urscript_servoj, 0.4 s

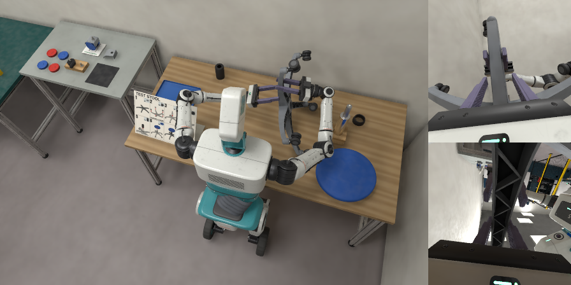R joints 57 31 -30 66 144 -84 109, 534 -97 435, -15 97 19, -99 -15 0, 40. L joints 86 25 -114 82 60 51 28, 532 -101 363, 13 -93 34, -99 -14 0, 70. Torso joints 329. Base. Camera -594 -252 1806, 44 23 -87, 31 -94 -9
servoj([0.9925, 0.5384, -0.5295, 1.1527, 2.5166, -1.4577, 1.9016]) # right
rq_move(176) # right
servoj([1.5009, 0.4428, -1.9824, 1.4375, 1.0503, 0.8972, 0.4891]) # left
rq_move(115) # left
set_torso([0.329])
set_base([0.000, 0.000, 0.0000])

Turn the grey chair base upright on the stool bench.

servoj([0.9957, 0.5410, -0.5318, 1.1591, 2.5208, -1.4537, 1.9157]) # right
rq_move(196) # right
servoj([1.3915, 0.3209, -1.9163, 1.2995, 1.0669, 0.9754, 0.4443]) # left
